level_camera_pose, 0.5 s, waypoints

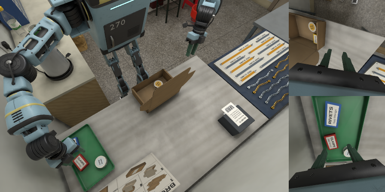R -335 718 66, 12 99 -7, 65 -3 76, 64. L 252 646 621, -15 94 -32, 79 31 53, 35. Base. Camera 816, -2 88 47, 100 3 0
R416680267512599493565497576064 L563661405485594468579531553035 B500500500

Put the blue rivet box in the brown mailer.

R401678285507599488589499546069
